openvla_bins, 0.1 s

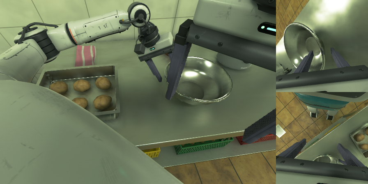R 121 32 235, 0 64 77, -80 -47 38, 128. L 128 -66 552, 49 64 60, -85 18 50, 70. Camera 455, 0 -64 -77

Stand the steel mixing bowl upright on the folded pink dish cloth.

128 128 128 128 128 128 255 128 128 128 128 128 128 140
